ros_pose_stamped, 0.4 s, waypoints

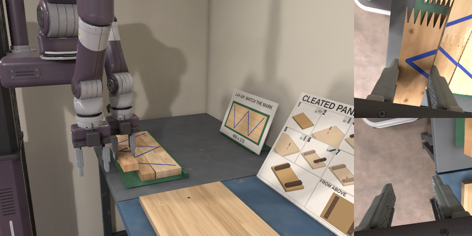R 100 -350 100, 0 1 -100, 100 0 0, 57. L 209 -229 78, 0 0 -100, 100 -1 0, 42. Base. Camera 6 -1182 477, 36 89 -28, 93 -37 0
right_pose: {position: {x: 0.0996, y: -0.3496, z: 0.1002}, orientation: {x: -0.706, y: -0.708, z: -0.002, w: 0.002}}
right_gripper: {position: 0.0572}
left_pose: {position: {x: 0.2089, y: -0.2288, z: 0.0777}, orientation: {x: 0.709, y: 0.705, z: -0.002, w: 0.001}}
left_gripper: {position: 0.0422}
base: {forward: 0.0000, left: 0.0000, turn_left: 0.000}

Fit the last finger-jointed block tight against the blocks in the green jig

right_pose: {position: {x: 0.0988, y: -0.3495, z: 0.1003}, orientation: {x: -0.706, y: -0.708, z: -0.002, w: 0.002}}
left_pose: {position: {x: 0.2155, y: -0.2223, z: 0.0459}, orientation: {x: 0.709, y: 0.705, z: -0.002, w: 0.001}}
left_gripper: {position: 0.0322}
